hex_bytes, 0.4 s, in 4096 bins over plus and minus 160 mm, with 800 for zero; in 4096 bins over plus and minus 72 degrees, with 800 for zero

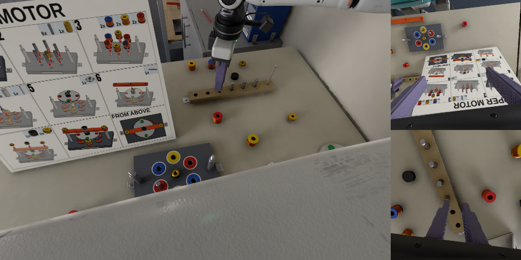R 79 423 422, 0 100 -1, -29 -1 -96, 28. L -262 32 207, 0 100 0, -97 0 -24, 128. Base. Head -14 60. Camera 508, 0 87 50, 100 0 0

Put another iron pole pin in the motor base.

80B70E828800800800C8B800800800800800800000800800800800800
